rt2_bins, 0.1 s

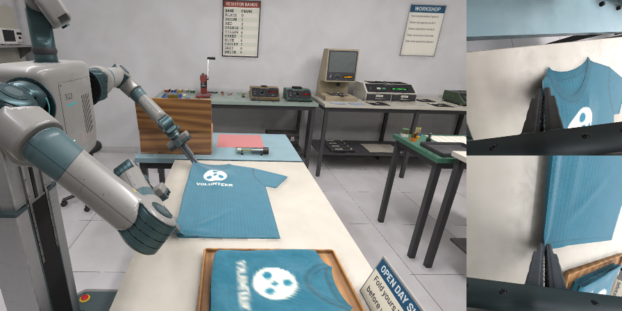R 418 -34 33, 57 0 -82, 82 0 57, 4. L 416 611 32, 57 0 -82, 82 0 57, 4. Base. Camera 590 -935 651, 2 94 -35, 100 -1 3

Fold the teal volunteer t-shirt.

0 127 128 128 128 128 128 253 127 128 128 128 128 128 254 128 128 128
